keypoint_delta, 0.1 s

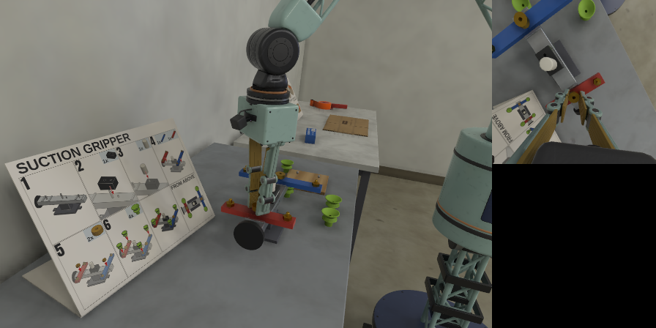R 54 372 676, 0 100 0, 49 0 -87, 26. Base. Camera 500, 2 38 92, 100 -6 0

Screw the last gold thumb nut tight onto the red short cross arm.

R500500500502500491498500509 B500500500
